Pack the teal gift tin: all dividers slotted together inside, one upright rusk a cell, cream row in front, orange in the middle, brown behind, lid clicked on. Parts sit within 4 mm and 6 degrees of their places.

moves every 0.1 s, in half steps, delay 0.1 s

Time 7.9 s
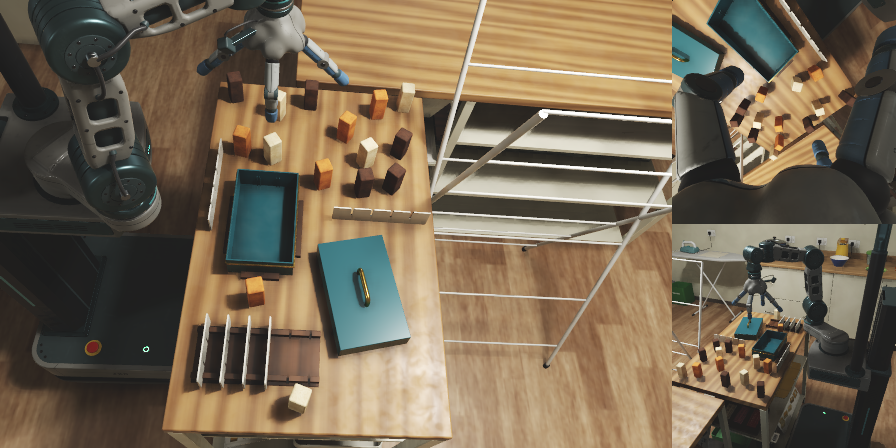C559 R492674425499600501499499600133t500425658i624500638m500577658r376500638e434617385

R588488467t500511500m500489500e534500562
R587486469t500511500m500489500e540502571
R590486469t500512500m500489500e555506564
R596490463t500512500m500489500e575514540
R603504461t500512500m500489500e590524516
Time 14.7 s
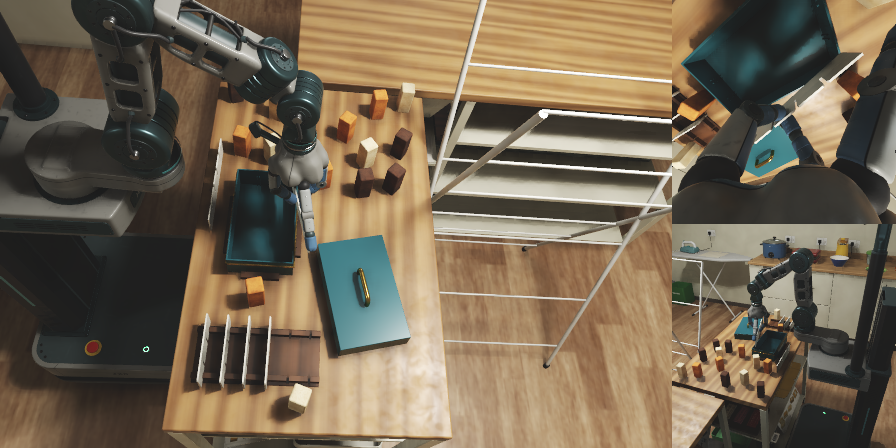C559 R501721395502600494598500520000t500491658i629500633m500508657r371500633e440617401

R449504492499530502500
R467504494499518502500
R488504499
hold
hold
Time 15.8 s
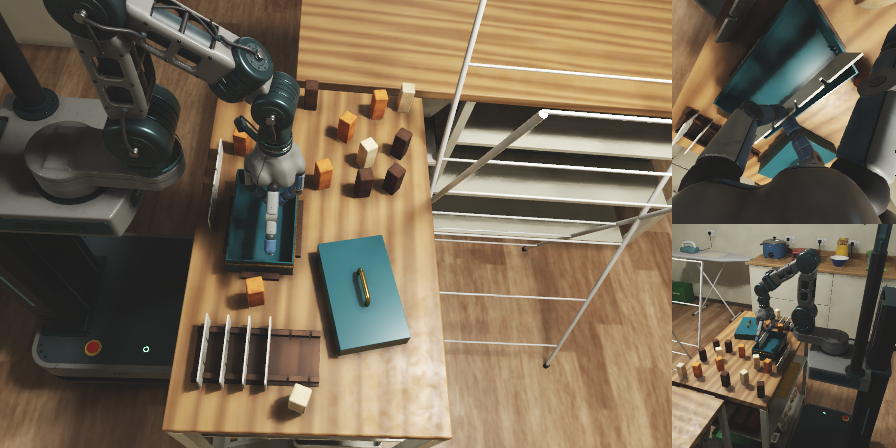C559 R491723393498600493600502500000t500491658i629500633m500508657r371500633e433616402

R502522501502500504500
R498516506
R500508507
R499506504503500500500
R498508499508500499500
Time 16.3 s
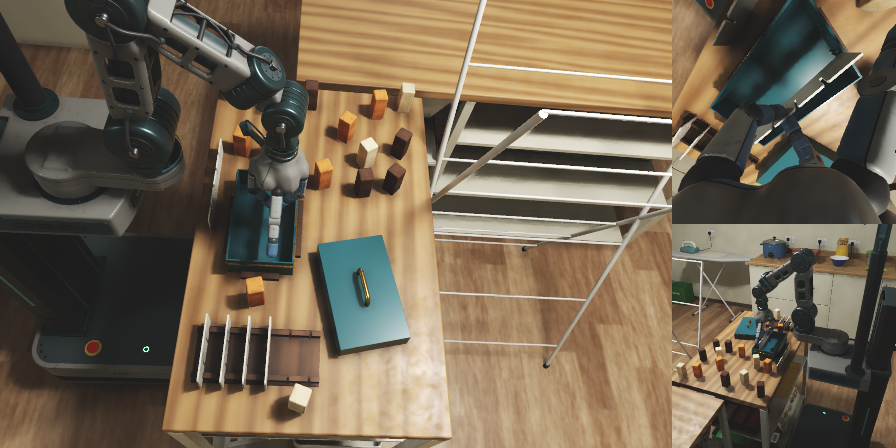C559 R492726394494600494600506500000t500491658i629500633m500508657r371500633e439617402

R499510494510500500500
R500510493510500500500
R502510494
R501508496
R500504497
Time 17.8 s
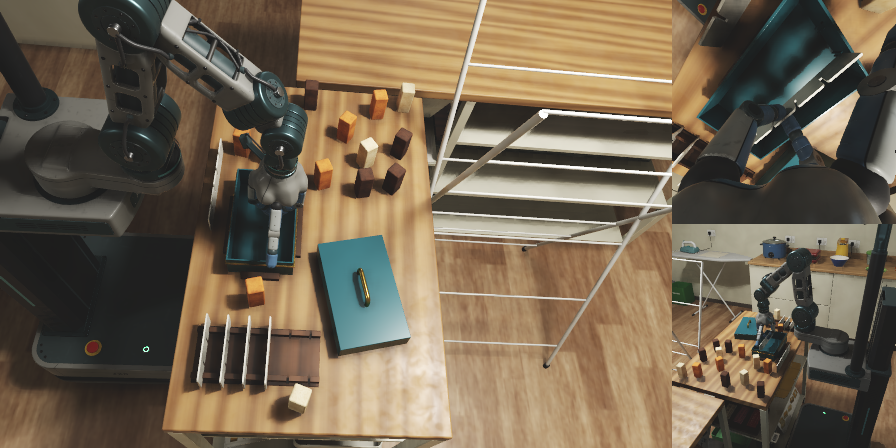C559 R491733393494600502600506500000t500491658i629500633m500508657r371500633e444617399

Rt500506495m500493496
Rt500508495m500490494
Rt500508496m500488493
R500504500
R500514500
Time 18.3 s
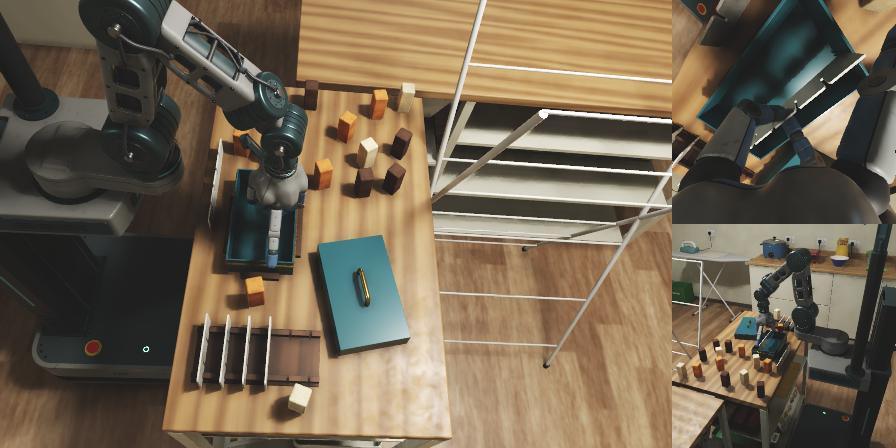C559 R491733393494600502600506500000t500491656i629500633m500508656r371500633e445617398

R500524500
R498530499
R498528499
R500522500
R500514500
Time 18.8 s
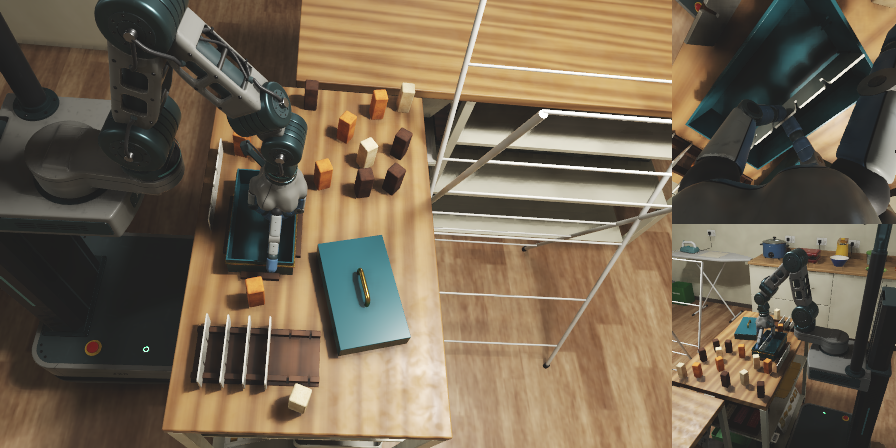C559 R491739393494600502600506500000t500491656i629500633m500508656r371500633e450618398

hold
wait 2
Rt500501500m500498499
R500498500t500500499m500501500
R500496500t500498500m500502500
R500492500t500496500m500504500
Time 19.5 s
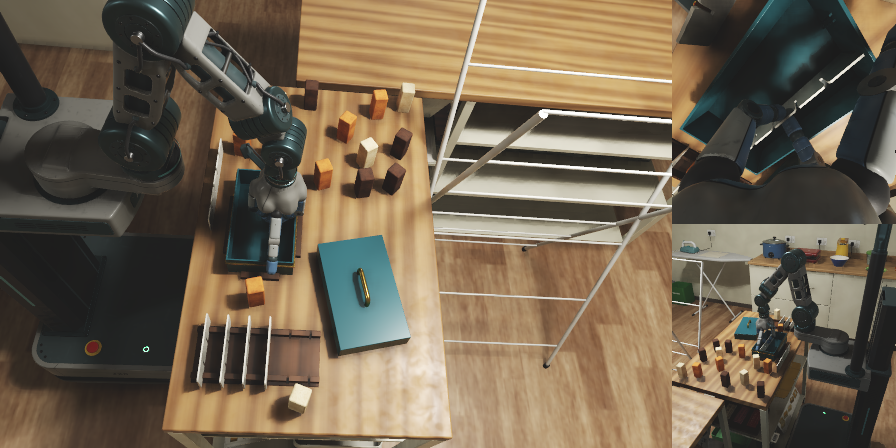C559 R491741393494600502600506500000t500490657i629500633m500509656r371500633e451619398

R500468500t500493500i499500501m500506500r501500501
R499446502i497500503m500506501r503500503
R492454504t500496501
R486478509t500498501i497500503m500503501r503500503
R485492511500502500500
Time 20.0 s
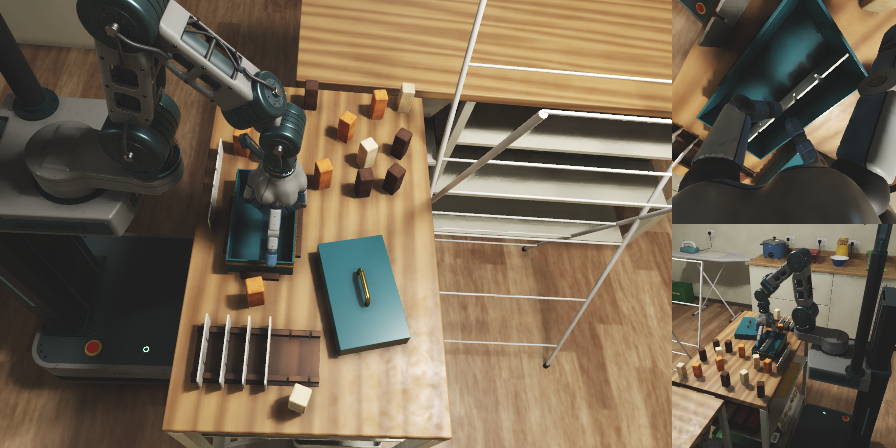C559 R491732393494600502600506500014t500483657i627500636m500516657r373500635e443617399

R482494511
R482494511i499500501r501500501
R483494510
R485492511
R486492512498500499500e480498518
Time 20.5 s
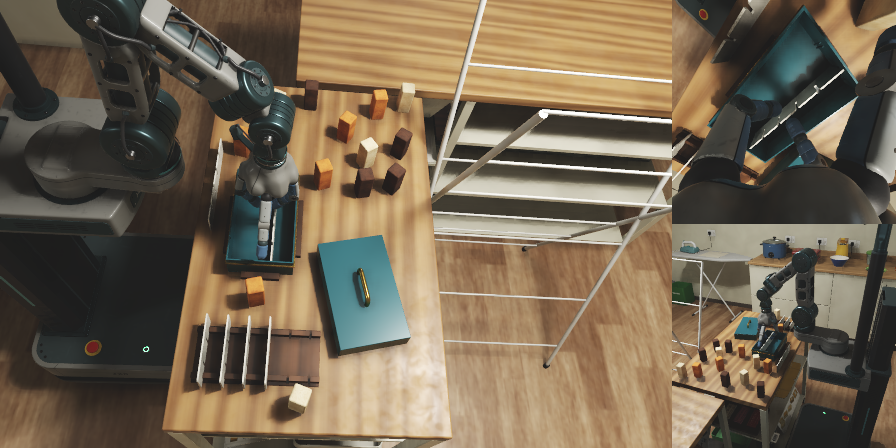C559 R486730396495600502600505499016t500483657i624500638m500517657r375500638e437616401

R489492512e485498548
R482494514e486500577
R468496521500500500500e477500590
R454496529500500497500e466500591
R448496531e459500587
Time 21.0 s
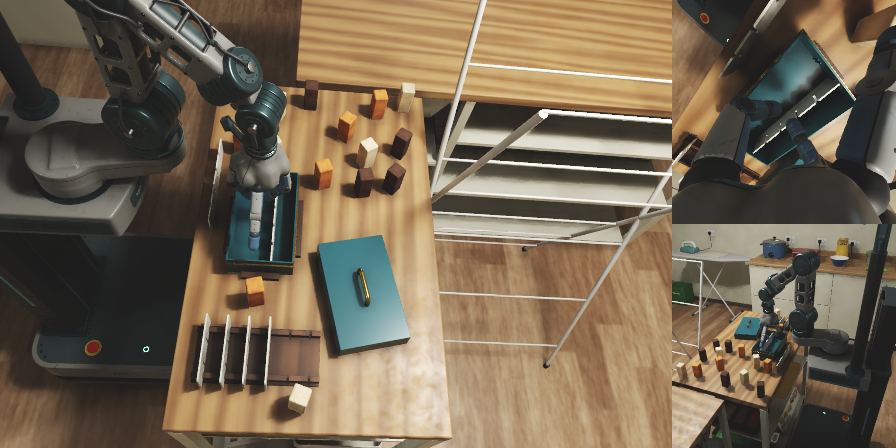C559 R482729400496600502600504499016t500483657i624500638m500517657r376500638e432616414

R445498534498502499500e455500579
R435500542497504498500e445500579
R424502551e432498577
R422510550497502498500
R432520542
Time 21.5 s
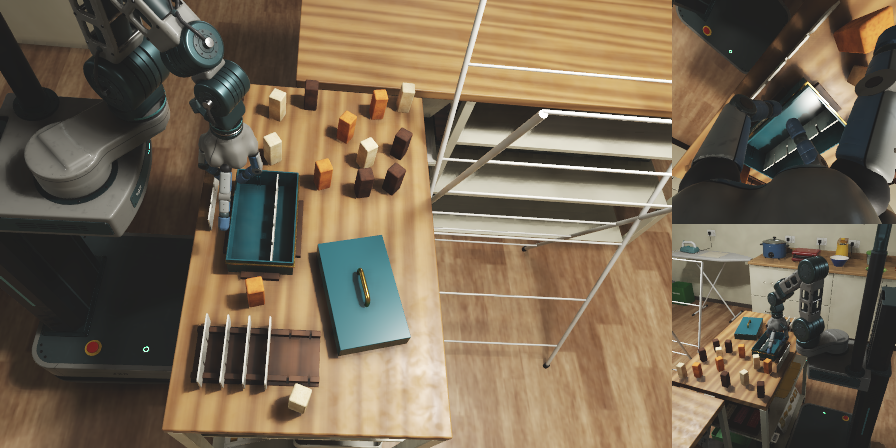C559 R466728411499600501600501498016t500482657i624500638m500517657r376500638e418616436

R458518524498502499500
R482510511
R498504503500500500500
hold
hold
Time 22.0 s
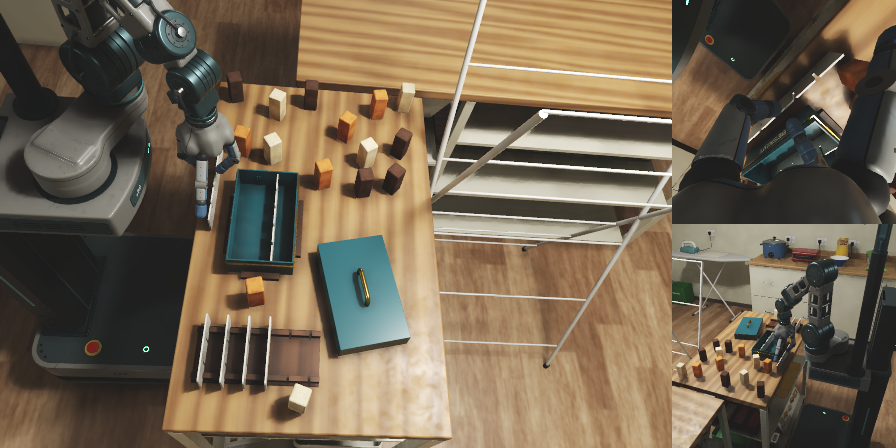C559 R456732417500600500600500497016t500482657i624500638m500517657r376500638e410616441

hold
R502522497500498500500
R506542495500496500500
R506546495e538512475
R502536497e523514482
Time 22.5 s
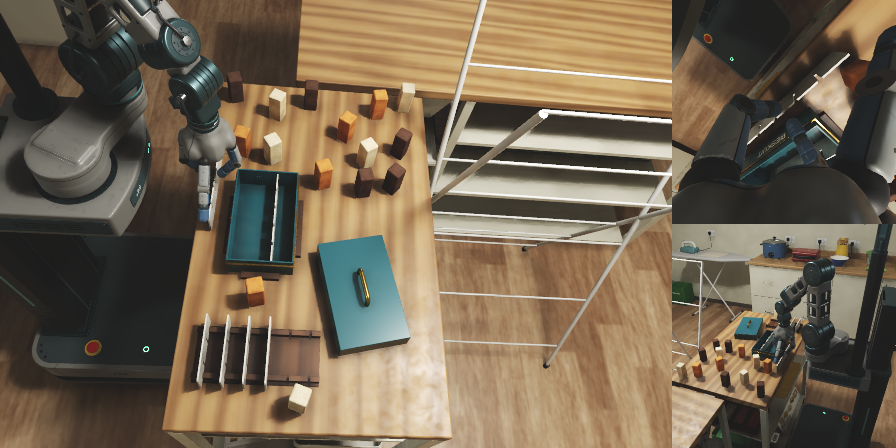C559 R457736416500600500600500499016t500482657i624500638m500517657r376500638e415617438

R497522500e510512490
R501510498e504506495
hold
R500500500
hold
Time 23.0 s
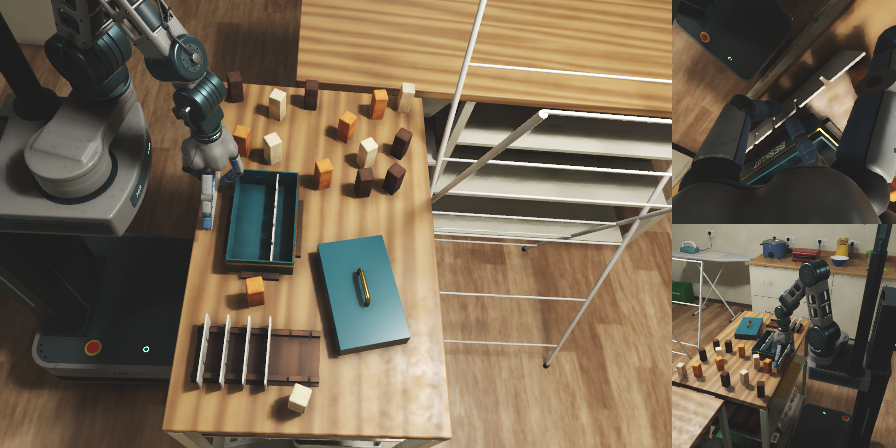C559 R457742416500600500600500499016t500482657i624500638m500517657r376500638e418619435

hold
hold
Rt500510499i503500497m500494500r498500497
hold
Rm500493499r498500498
Ri501500499m500491498
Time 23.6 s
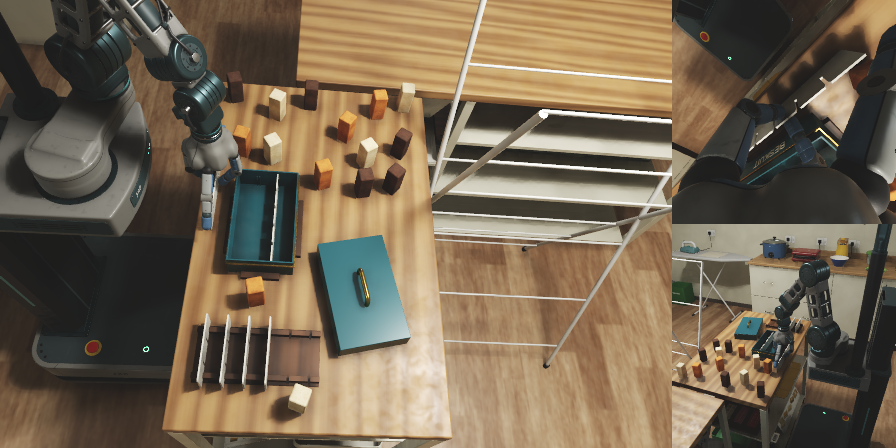C559 R457742416500600500600500499003t500491657i626500636m500513657r376500637e418619435

Rm500492497
Rm500490496
Rt500502499m500488494
Rt500504499m500487493
Rt500506498m500487493
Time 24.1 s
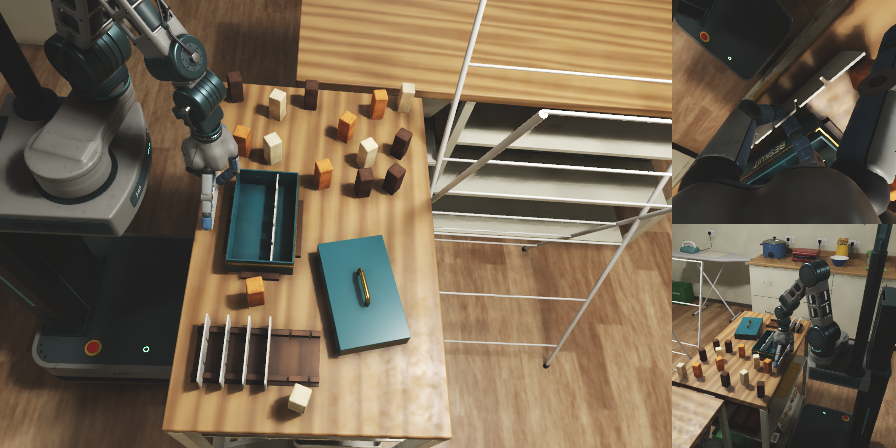C559 R457742416500600500600500499000t500490657i627500635m500508656r373500635e418619435

Rt500508497m500488493
Rt500510495
hold
hold
R500474500
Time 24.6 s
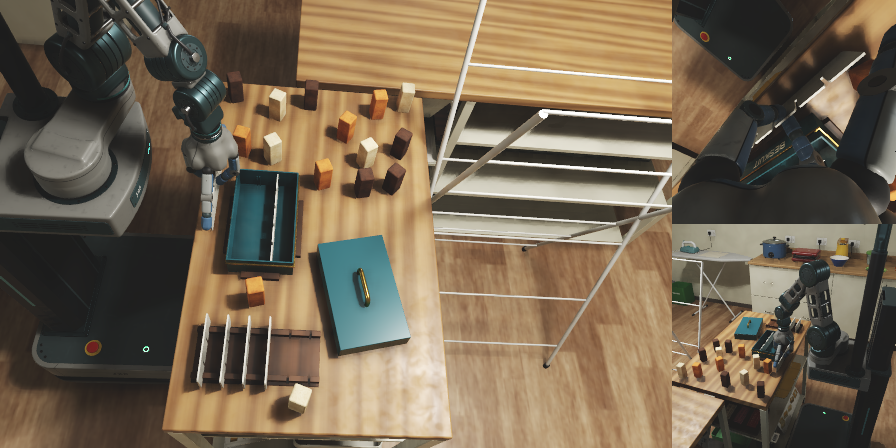C559 R457742416500600500600500499000t500491658i627500635m500508657r373500635e418619435

R502448497497500500500e450494518
R511426488e446494520
R521420478497500500500
R547432460494500501500
R562454446494500501500
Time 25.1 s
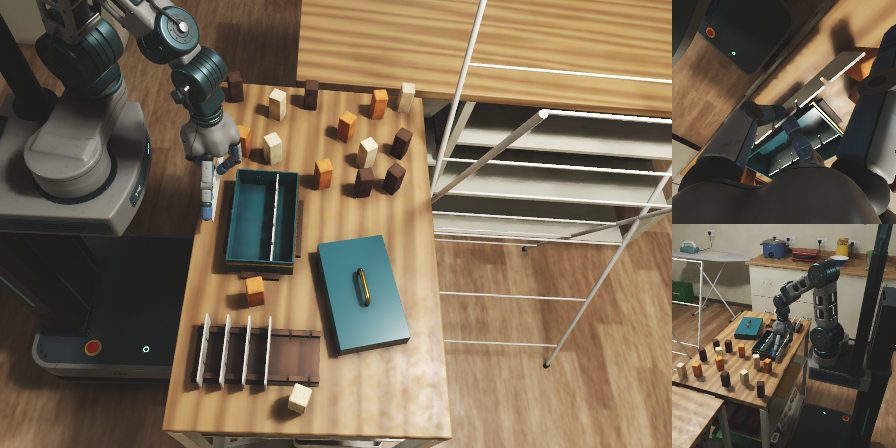C559 R461726413500600498600500499000t500491658i627500635m500508657r373500636e409617439

R570478435494500501500
R571492430
R565502438496500499500
R551506450496500499500
R530506472
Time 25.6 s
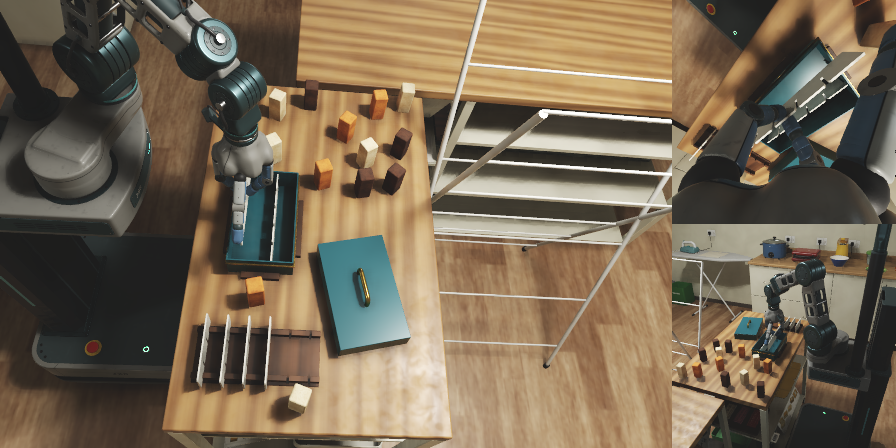C559 R477722397500600494600500499000t500491658i627500635m500508657r373500635e423619433

R510504490
R500502500
hold
hold
hold
R502502497499500504500
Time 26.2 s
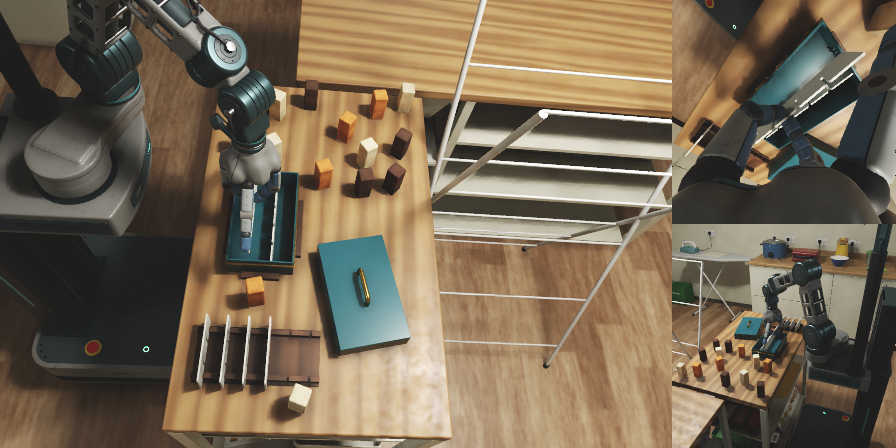C559 R480723394500600493600500499000t500491658i627500635m500508657r373500635e427620431

R504504495500500510500
R502514497500500510500
R501520498
R499518504
R500508507
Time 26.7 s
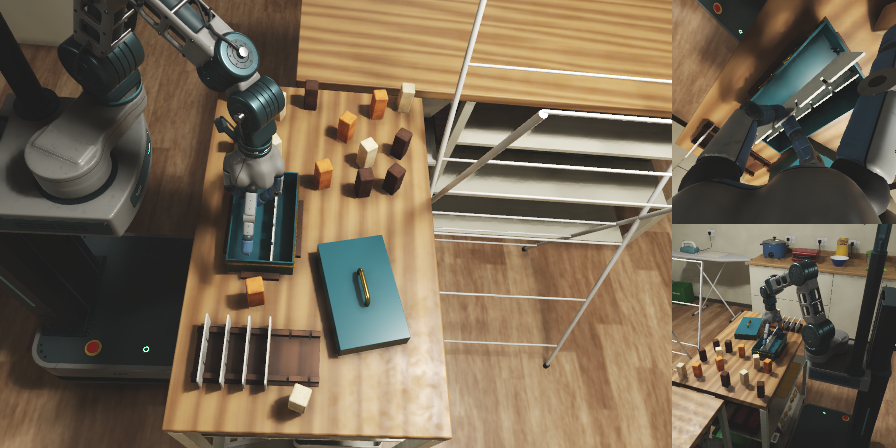C559 R480725394494600493600506499000t500491658i627500635m500508657r373500635e431622429

R501506506504500498500
R500508500508500499500
R499512494512500501500
R499512494510500500500
R499510494506500499500
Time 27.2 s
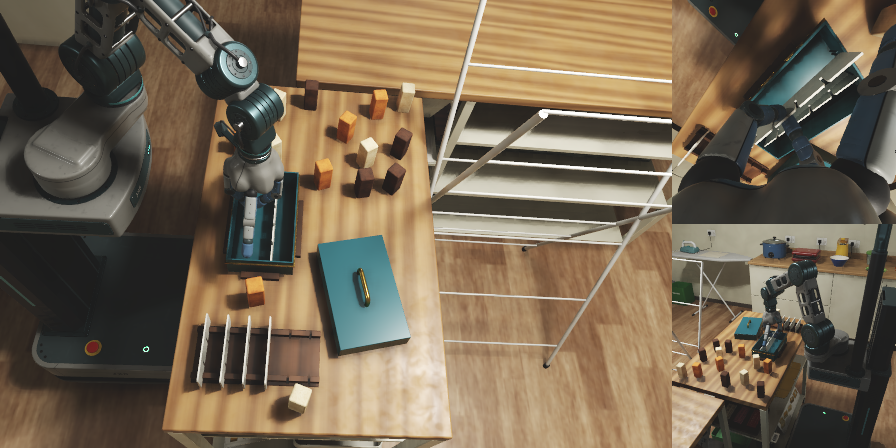C559 R480728394495600497600505499000t500491658i627500635m500508657r373500635e433622427

R501508496503500500500
hold
R501502498
hold
hold
